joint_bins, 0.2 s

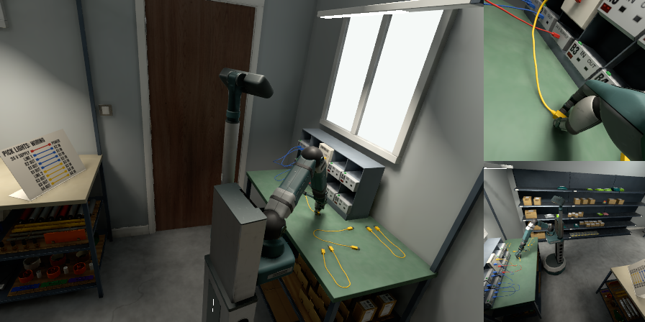R joints -26 46 99 -4 7, 614 289 17, -1 8 -100, 94 34 2, 1, tips 15 35 125, 16 58 126, 6 44 67. Torso joints 637. Base. Camera -460 -672 918, 43 80 -41, 90 -43 10

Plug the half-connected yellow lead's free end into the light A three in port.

126 128 125 132 82 1 128 128 128 128 128 128 128 128 128 128 128 128 128
